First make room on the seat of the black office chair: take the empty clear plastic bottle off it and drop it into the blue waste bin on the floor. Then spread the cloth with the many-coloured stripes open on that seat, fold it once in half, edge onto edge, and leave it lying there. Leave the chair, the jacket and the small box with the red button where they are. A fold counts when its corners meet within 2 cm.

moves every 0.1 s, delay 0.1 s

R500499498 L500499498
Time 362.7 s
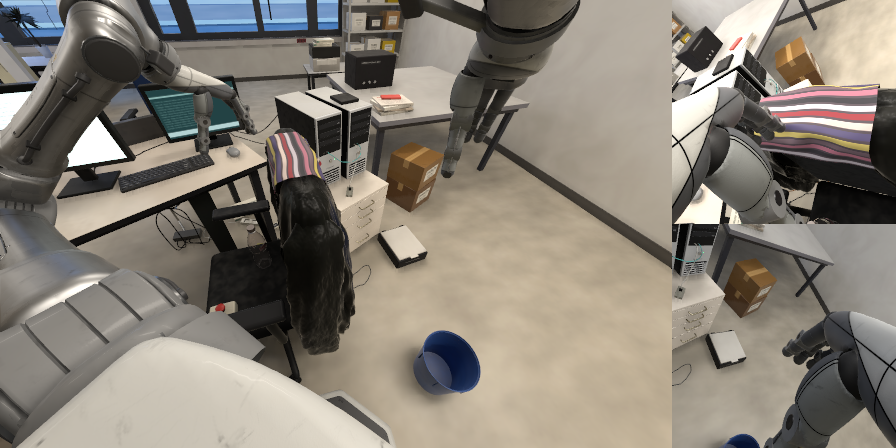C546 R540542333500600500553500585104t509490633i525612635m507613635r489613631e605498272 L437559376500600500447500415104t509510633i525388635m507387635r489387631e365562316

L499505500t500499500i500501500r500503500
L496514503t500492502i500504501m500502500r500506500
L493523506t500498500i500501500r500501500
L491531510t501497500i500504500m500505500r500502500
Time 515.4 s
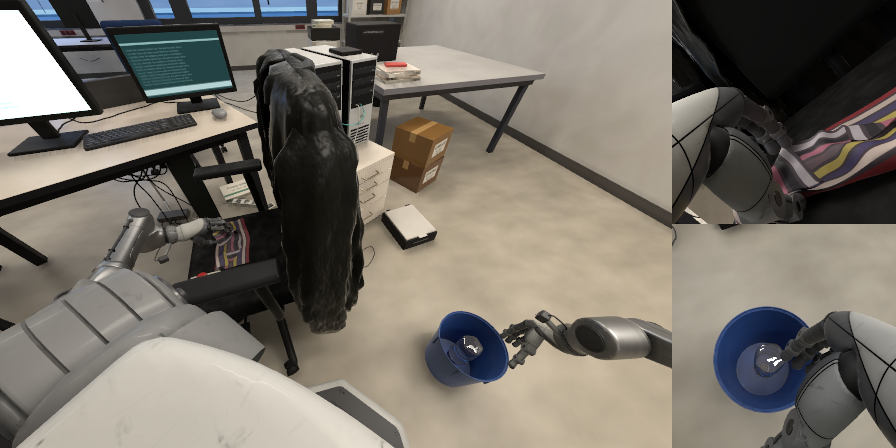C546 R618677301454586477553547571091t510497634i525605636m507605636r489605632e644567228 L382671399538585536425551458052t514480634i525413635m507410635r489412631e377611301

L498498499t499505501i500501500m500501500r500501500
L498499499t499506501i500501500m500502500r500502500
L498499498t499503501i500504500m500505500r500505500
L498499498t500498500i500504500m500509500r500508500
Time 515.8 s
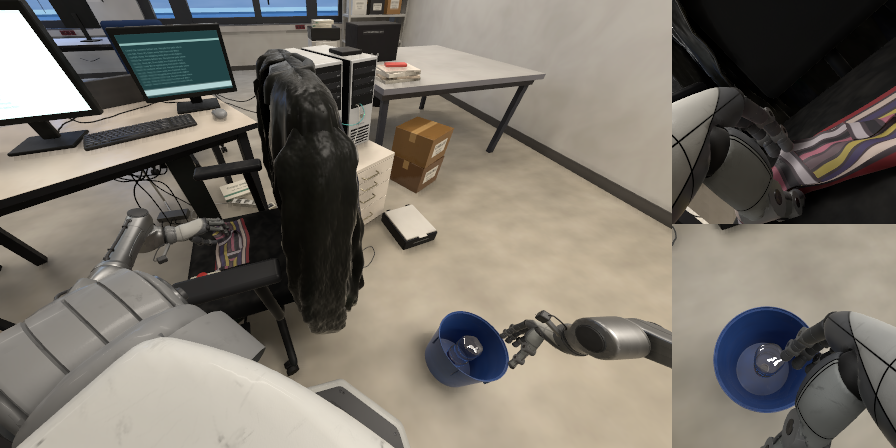C546 R618677301454586477553547571091t510497634i525605636m507605636r489605632e644567228 L381671399538585536425551458043t514477634i525419635m507415635r489417631e377611301

Li500504500m500510500r500505500
L498499499t501495500i500504500m500510500r500505500
L498499498t500498500i500504500m500505500r500504500
L498499498t501496500i500506500m500505500r500507500
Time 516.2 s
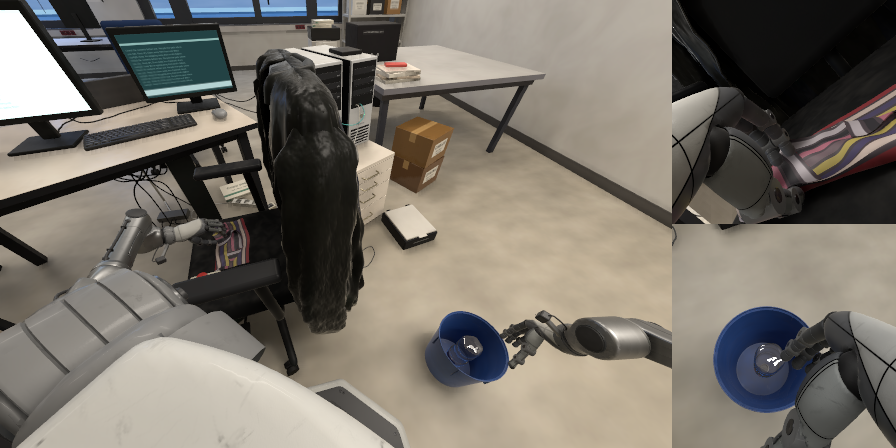C546 R618677301454586477553547571091t510497634i525605636m507605636r489605632e644567228 L380671399538585536425551458030t515473634i525426635m507428635r489425631e377611301

Lt501494500i500504500m500504500r500504500
L498499499t501491500i500506500m500505500r500506500
L498499499t501491500m500505500
L498499499t500498500i500504500m500505500r500504500
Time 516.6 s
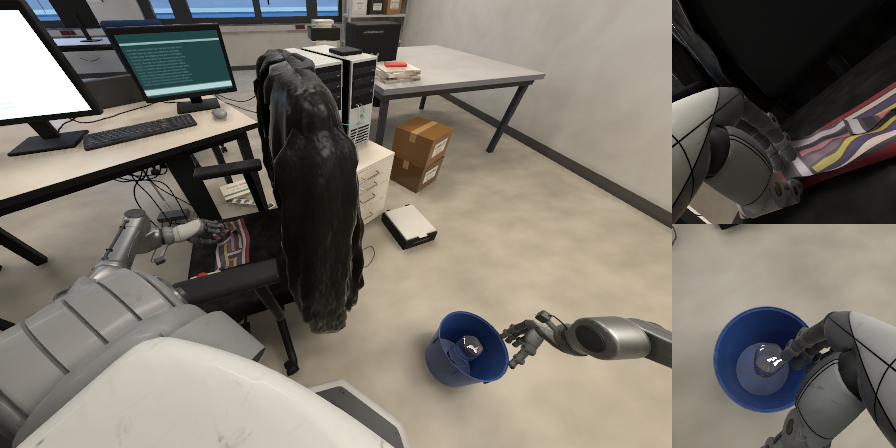C546 R618677301454586477553547571091t510497634i525605636m507605636r489605632e644567228 L379672398538585536425551458019t516467634i525431635m507432635r489431631e377611302

Lt500498500i500504500m500505500r500504500
L500498499t500498500i500504500m500505500r500504500
L500498499i500504500m500505500r500505500
Lt500497500i500505500m500505500r500505500
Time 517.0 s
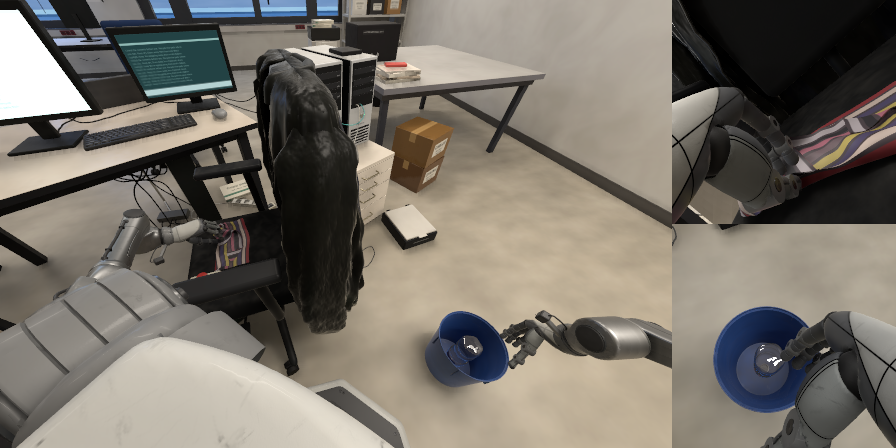C546 R618677301454586477553547571091t510497634i525605636m507605636r489605632e644567228 L379672398538585536425551458007t517462634i525437635m507440635r489437631e377610302

Lt500497500i500505500m500505500r500505500
Lt500497501i500505500m500505500r500505500
Lt500497501i500505500m500505500r500505500
Lt501495500i500505500r500505500
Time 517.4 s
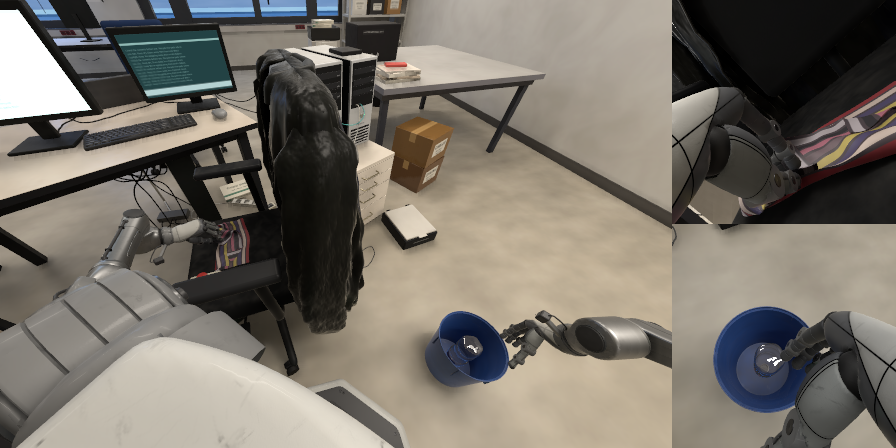C546 R618677301454586477553547571091t510497634i525605636m507605636r489605632e644567228 L379672398538585536425551458000t517459635i525443636m507445636r489443631e377610302

Lt501493499i500506499r500504500
Lt501492500m500503499
Lt501492498m500504498
Lt502484494i497508497m499507497
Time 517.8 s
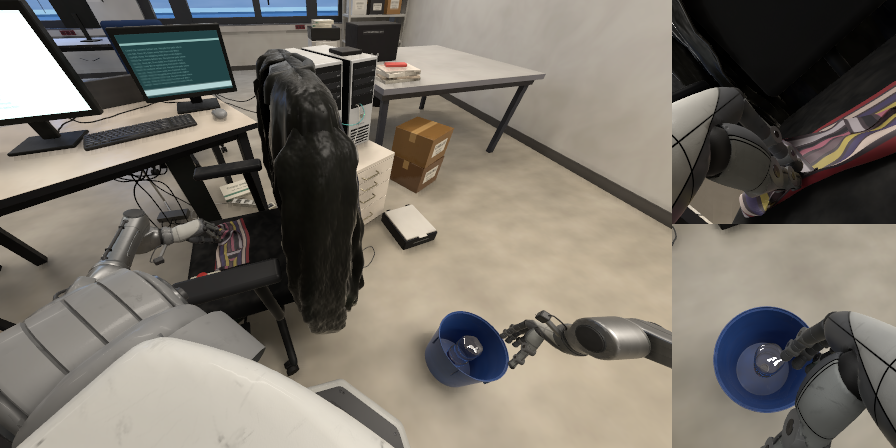C546 R618677301454586477553547571091t510497634i525605636m507605636r489605632e644567228 L379672398538585536425551458000t517458637i526446636m507446637r489448631e377610302

Lt503477491i496512495m499508496
Lt503477491m499508496
Lt503477492
Lt503478492
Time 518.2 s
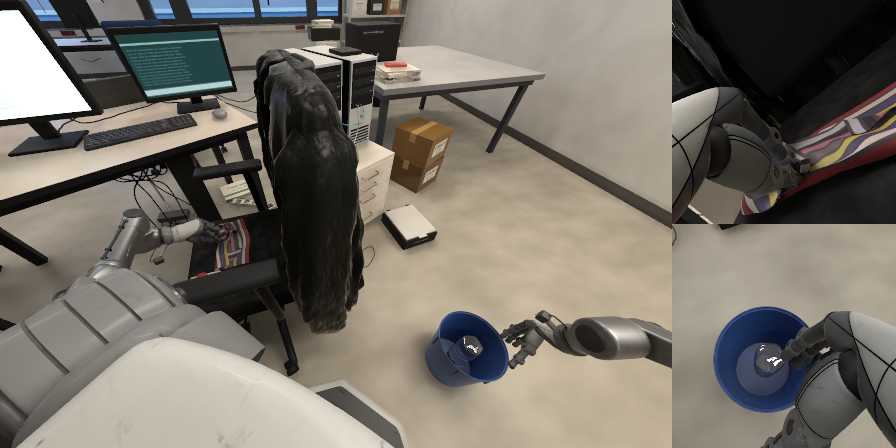C546 R618677301454586477553547571091t510497634i525605636m507605636r489605632e644567229 L378671398538585536425551458000t517457635i525447635m507449636r489448631e376610302

Lt502479492
L500498499t502479492
Lt502479492
Lt502479492
Lt503478492
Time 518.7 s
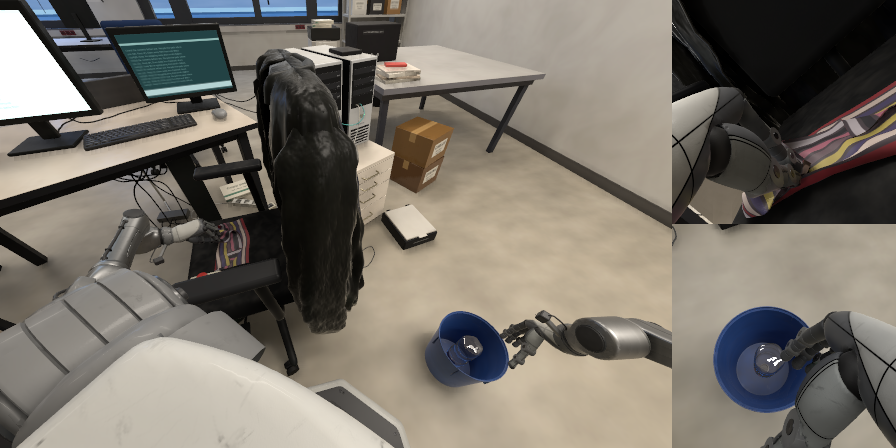C546 R618677301454586477553547571091t510497634i525605636m507605636r489605632e644567228 L379672398538585536425551458000t517456635i525448635m507449636r489448631e376610302

Lt503478492
L500498500500499501500t503478492
L500494502498497503500t503478492
L501490504496495505500t503478492
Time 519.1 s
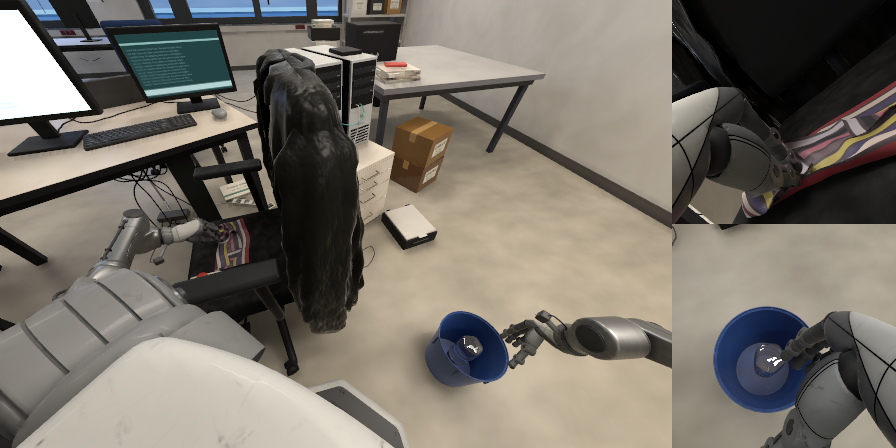C546 R618677301454586477553547571091t510497634i525605636m507605636r489605632e644567228 L379671398538585536425551457000t517456636i525448635m507449636r489448631e376610301

L501487506496493506500t503478492
L501487507496491506500t503478492
L502488508495491506500t503479492
L502489509495491506500t502479492
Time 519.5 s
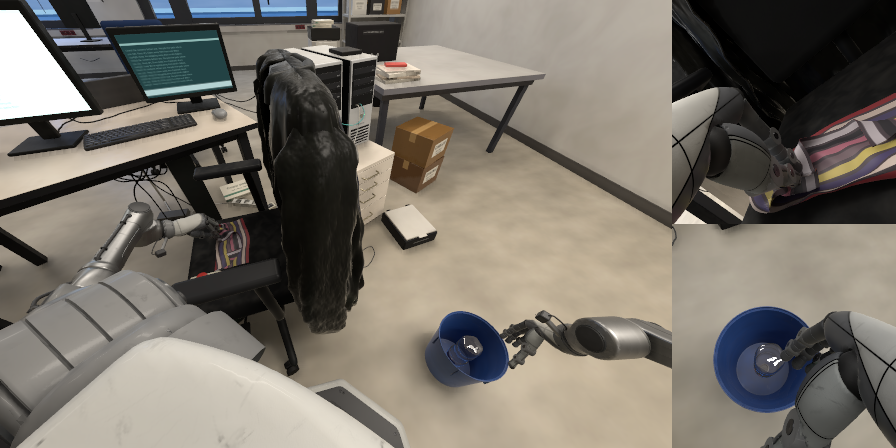C546 R618677301454586477553547571091t510497634i525605636m507605636r489605632e644567228 L378667401526591533426541446000t517456636i525448635m507449636r489448631e372608295

L502491509495490506500t502479492e489484496
L502493508495490505500t502479492e489482498
L502493508495490505500t502479492e490482502
L502493508495490505500t502479492
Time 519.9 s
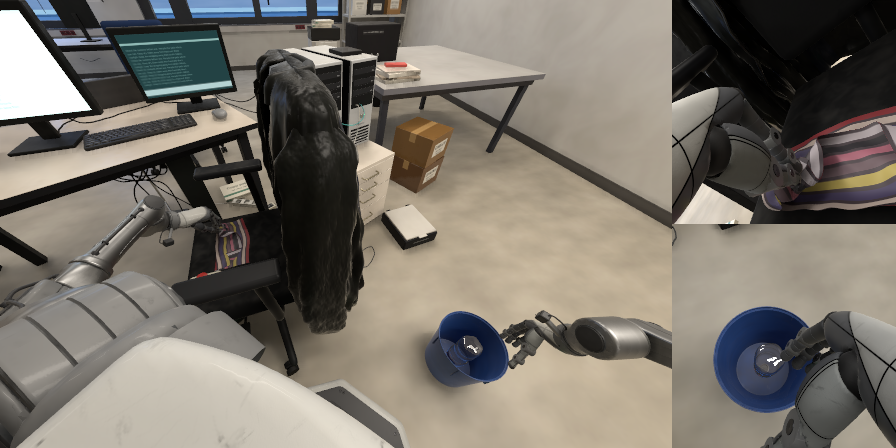C546 R618677301454586477553547571091t510497634i525605636m507605636r489605632e644567228 L379664405514595528432530433000t517456635i525448635m507449636r489448631e367601294

L502492508496491505500t502479492
L501494506497493504500t502479492
L501496503498496502500t502479492
Lt502479492
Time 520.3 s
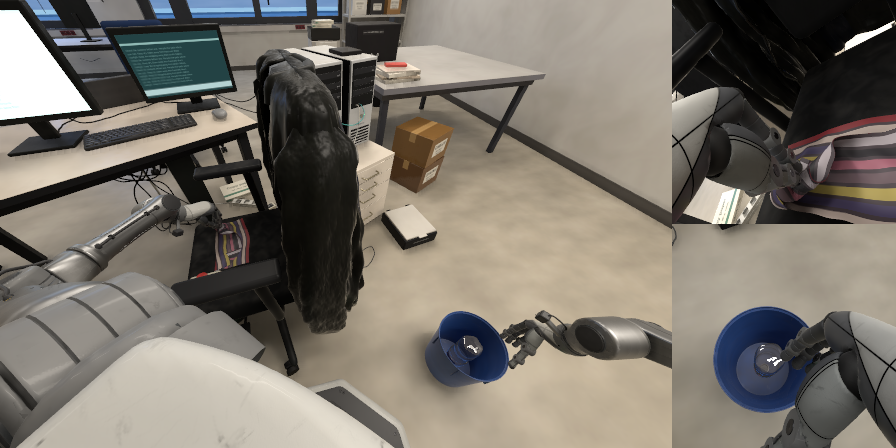C546 R618677301454586477553547571091t510497634i525605636m507605636r489605632e644567228 L379662408504597522440520423000t517455635i525448635m507449636r489448631e364594296

Lt502479492
Lt502479492
Lt502479492
Lt502479492
L500499500500499500500t502479492
L502499504498495501500t502479492
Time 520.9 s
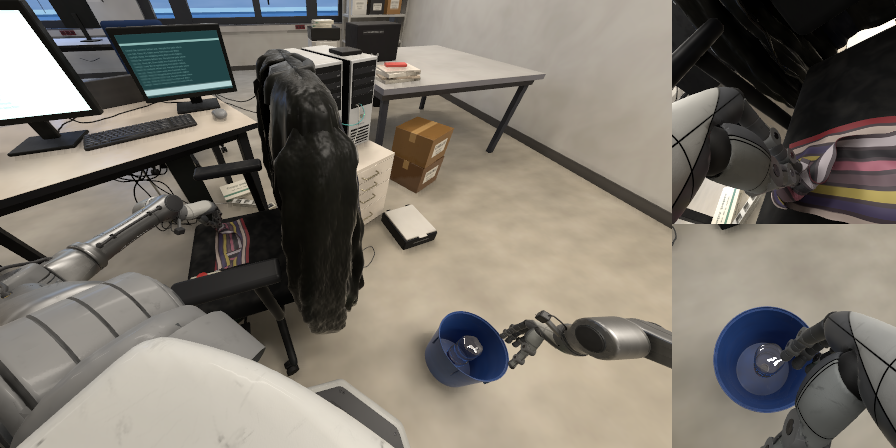C546 R618677301454586477553547571091t510497634i525605636m507605636r489605632e644567228 L379662409503598521441519422000t517455635i525448635m507449636r489448631e364593296

L504499509495492501500t502479492
L505500512494490502500t502479492
L505501513493488502500t502479492
L506500513493487502500t502479492
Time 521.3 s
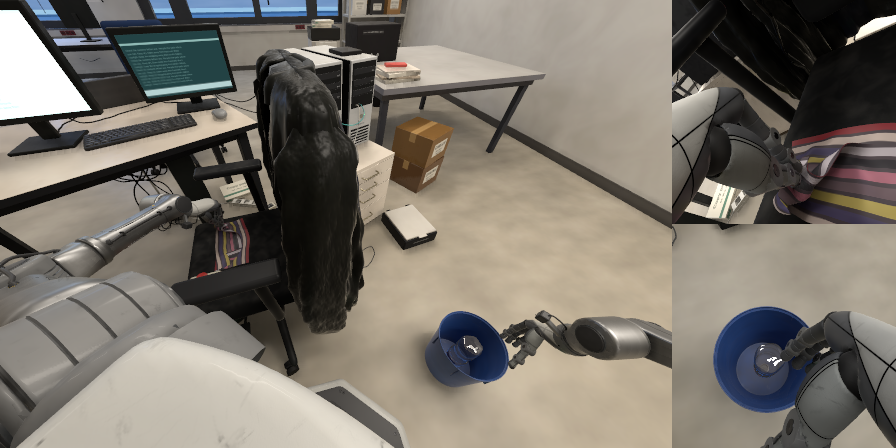C546 R618677301454586477553547571091t510497634i525605636m507605636r489605632e644567228 L380663412500599515449513415000t517455635i525448635m507449636r489448631e364591300

L506500514494487502500t502479492
L505501514494487502500t502479492
L505502513494487501500t502479492
L506504513494486501500t502479492
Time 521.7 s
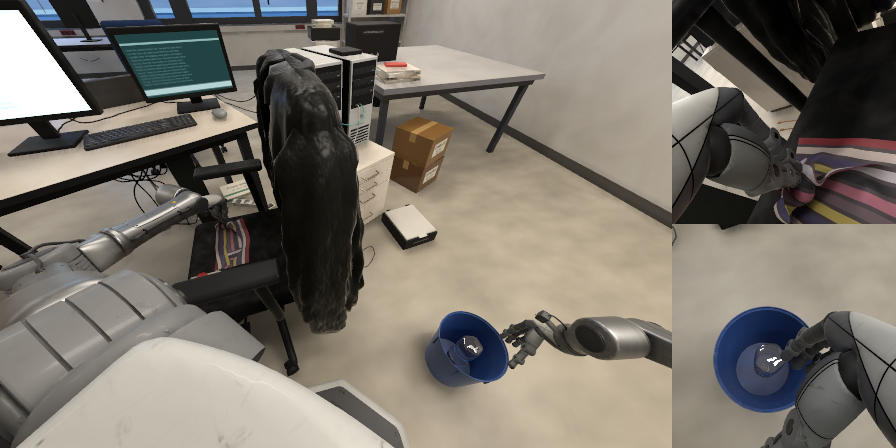C546 R618677301454586477553547571091t510497634i525605636m507605636r489605632e644567228 L382663417496600505465504406000t517456635i525448635m507449636r489448631e368593308

L506505514495487500500t502479492
L505507514495487499500t502479492
L505510513495486499500t502479492
L505510514496486499500t502479492
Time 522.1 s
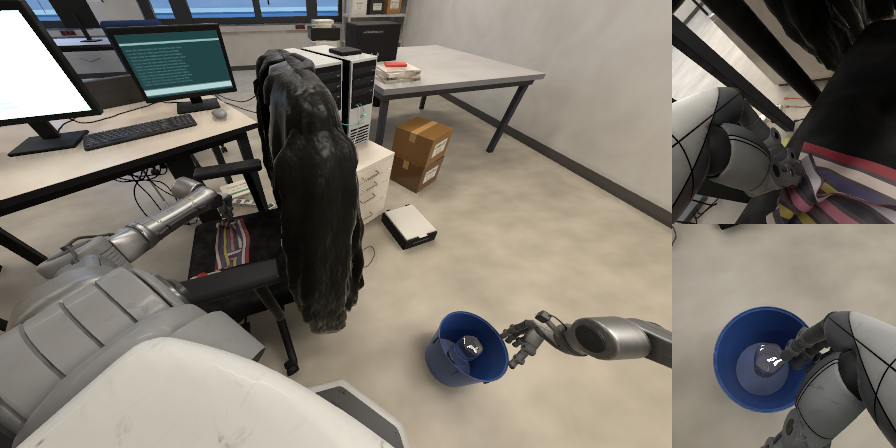C546 R618677301454586477553547571091t510497634i525605636m507605636r489605632e644567228 L385667424497600494487494401000t517456635i525448635m507449636r489448631e376597316

L505510513496487499500t502479492
L504508510497489500500t502479492
L502505507498492500500t502479492
L501502503t502479492
